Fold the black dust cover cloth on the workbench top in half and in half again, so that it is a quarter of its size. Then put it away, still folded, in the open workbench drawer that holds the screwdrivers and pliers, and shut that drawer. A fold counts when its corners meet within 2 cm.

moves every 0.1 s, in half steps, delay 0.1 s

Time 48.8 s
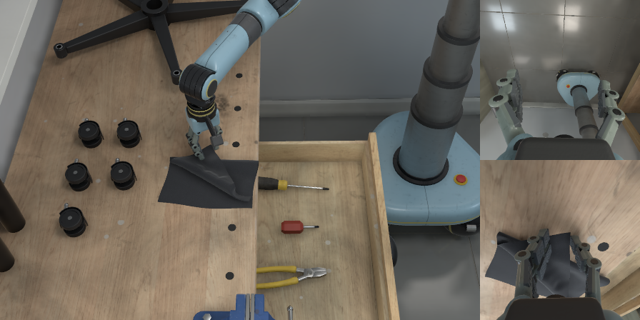C553 R464799483498600499591502541027e512736547 L694769424500600500400500504104e697738499

R496506499
R496508499502500498490
R496506499502500498490
R498506500502500498491
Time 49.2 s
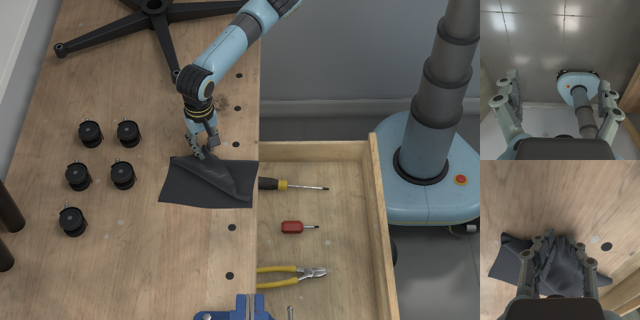C553 R463799482499600499591501541011e513735545 L694769424500600500400500504104e697738499

R498506500500500498497
R496506499500500498497
R496506499
R495506497502500498495
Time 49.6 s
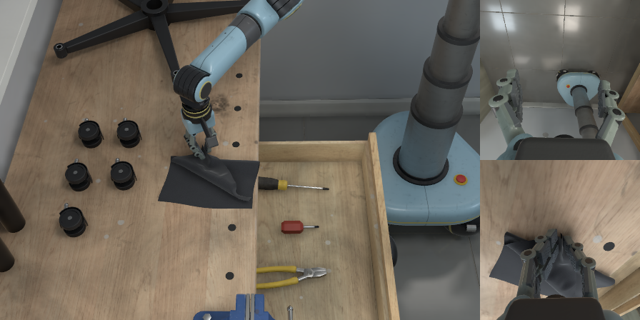C553 R462799482500600499591501541009e513734543 L694769424500600500400500504104e697738499

R495506497502500498495
R495506497500500500495
R498504500
R498502502
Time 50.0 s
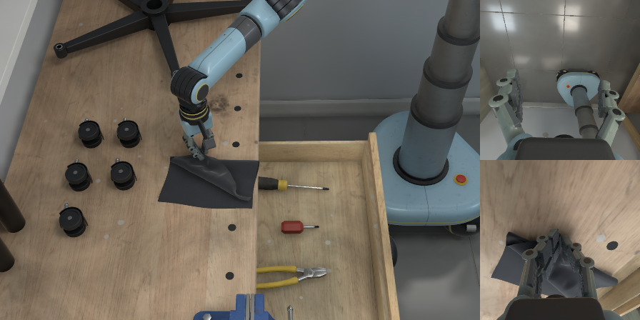C553 R461799481500600499591500541003e513732541 L694769424500600500400500504104e697738499

R498496498
R498488491500500502500
R499480485
R499474484
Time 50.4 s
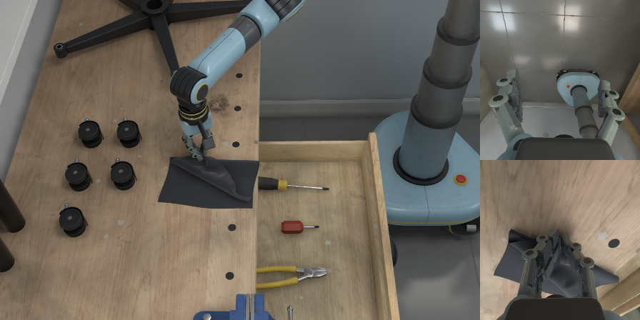C553 R461796479499600499591501541003e514732539 L694769424500600500400500504104e697738499

R500482490
R501494496
hold
hold
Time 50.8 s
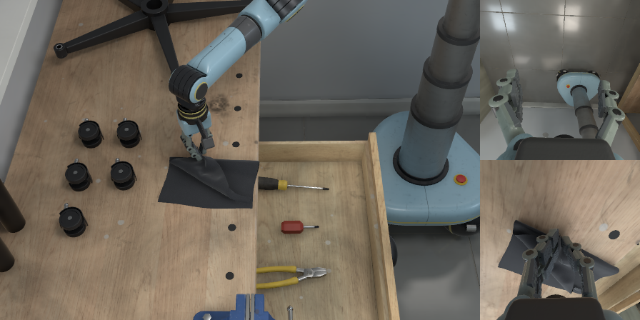C553 R461795478499600499591501541003e514730538 L694769424500600500400500504104e697738499

hold
R488486487500478500500
R475470471500454500500
R468460457496436507500
R463458450490426518500
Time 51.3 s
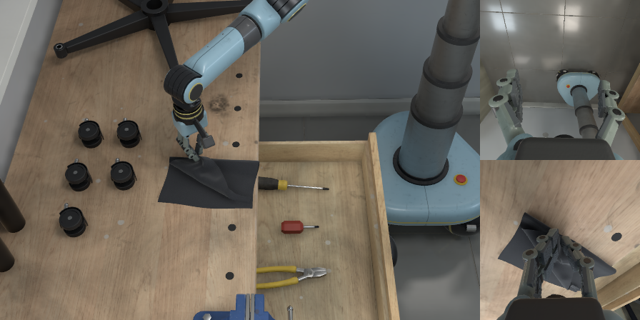C553 R456790472498600498575503566003e515719527 L694769424500600500400500504104e697738499

R458468447486426528500
R454484446485430536500
R456504446484444538500
R459516451485458536500
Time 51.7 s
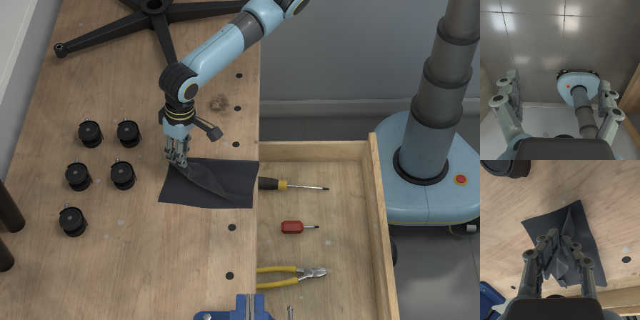C553 R447787461479596482531524592003e516717524 L694769424500600500400500504104e697738499

R471516464486476528500
R482512478488488518500
R490506490
hold
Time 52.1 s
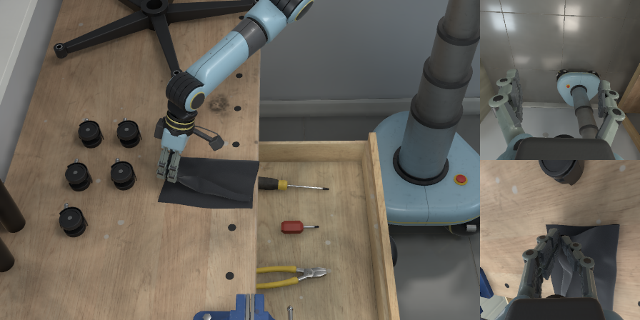C553 R443789456469591472516534593003e517718524 L694769424500600500400500504104e697738499

hold
hold
hold
R495510495495500505500
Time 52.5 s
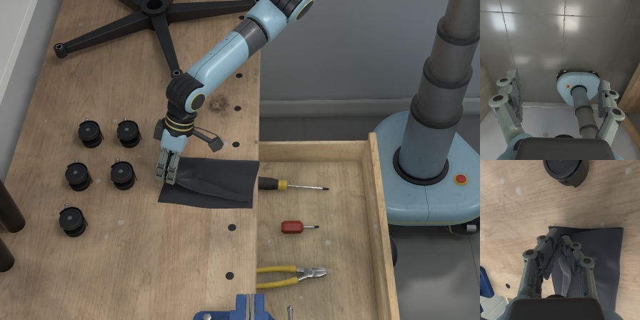C553 R442789455468591472516535593003e517718524 L694769424500600500400500504104e697738499

R492520488490500510500
R491526486489500514500
R489522485489500514508
R492510490490500508500e504512501
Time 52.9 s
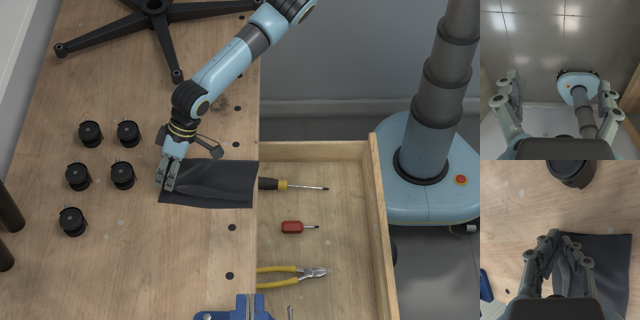C553 R440794453461585466512542590003e519722524 L694769424500600500400500504104e697738499

R495500493495500505518
R496494497
R498490498500500500510
R500488498
